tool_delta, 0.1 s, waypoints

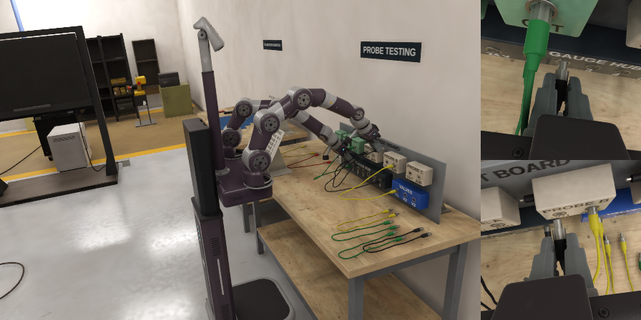R 570 588 1530, 52 84 16, 29 0 -96, 13. L 508 720 1752, 62 77 19, 29 0 -96, 13. Base. Camera 867, -4 35 93, 99 10 0

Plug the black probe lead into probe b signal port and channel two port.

R478500534500500500487 L477500527500500500487 B500500500
